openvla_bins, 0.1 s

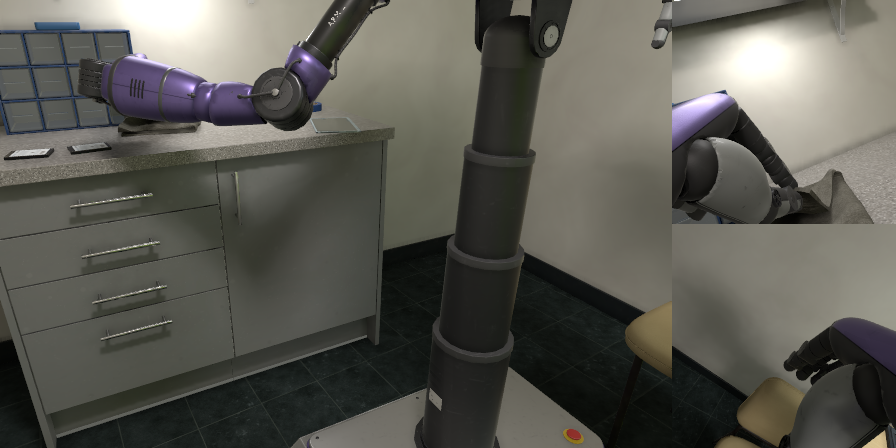R 846 -451 1158, 0 92 39, 89 -18 42, 168, tips 26 -19 216, 37 182 218, 7 183 219, -22 184 213, -49 181 180. L -538 -373 1466, 15 37 92, 28 87 -40, 0, tips 25 -70 218, 29 -93 220, 12 -79 110, -18 -75 98, -39 -73 89. Camera 1231, 0 -92 -39

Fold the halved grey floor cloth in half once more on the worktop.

128 128 128 128 128 128 255 128 128 128 128 128 128 128 128 128 128 128 128 128 128 128 125 125 127 125 125 114 0 128 128 128 128 128 128 128 128 128 128 128 128 128 128 128
